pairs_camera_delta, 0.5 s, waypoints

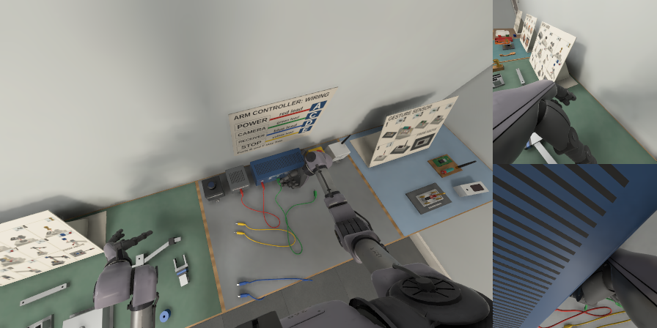R 181 92 855, -94 34 9, 26 50 83, 2, tips 12 39 124, 21 55 126, 5 56 126, -12 44 56, -28 40 51. L -416 260 610, 11 -21 97, 99 -8 -12, 96, tips 15 12 123, 26 -105 124, 5 -106 125, -16 -106 122, -40 -102 103. Base. Head -18 65. Camera 1656, 0 -42 -91

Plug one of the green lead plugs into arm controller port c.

R: position x=-5 y=-13 z=+0 rotation rx=+0.5 ry=-0.1 rz=+0.3 grip=-2 thumb thumb_x=+9 thumb_y=+42 thumb_z=-26 index index_x=-2 index_y=-25 index_z=-13 middle middle_x=+0 middle_y=-23 middle_z=-14 ring ring_x=+0 ring_y=+0 ring_z=+0 little little_x=+0 little_y=-1 little_z=+1 | L: position x=-1 y=-2 z=+0 rotation rx=+0.1 ry=+0.0 rz=+0.0 thumb thumb_x=+0 thumb_y=+0 thumb_z=+0 | base forward=+0 left=+0 turn_left=+0.0
